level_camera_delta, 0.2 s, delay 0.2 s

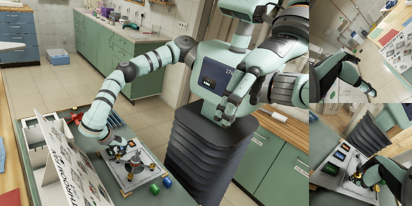R -61 600 582, -1 100 1, 94 0 34, 8, tips 13 24 104, 13 53 105, 6 38 53. L 152 144 262, 0 100 0, 76 0 65, 81, tips 13 10 103, 18 -89 104, 3 -90 105. Base. Camera 1512, 7 51 86, 99 -14 0

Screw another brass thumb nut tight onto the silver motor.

R501508500500500500492t501510497i502490497m500500500 L500500500500500500500 B500500500
